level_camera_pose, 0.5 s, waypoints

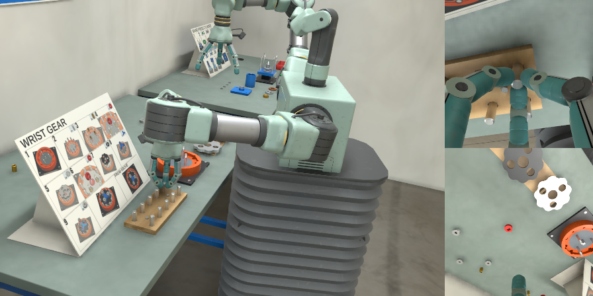R 24 382 1670, 0 100 0, -4 0 -100, 142, tips 0 -82 147, 71 41 147, -71 41 147. L -103 633 1186, 0 100 0, -1 0 100, 7, tips 0 11 146, 11 -7 147, -9 -6 147. Base. Camera 676, 4 39 92, 99 -11 0
R506595667500600500496500400142t500500500i500500500m500500500 L474658546500600500499500600007t500500500i500500500m500500500 B500500500

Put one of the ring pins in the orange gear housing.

L475642549500600500499500600000t500491495i488508493m510506494
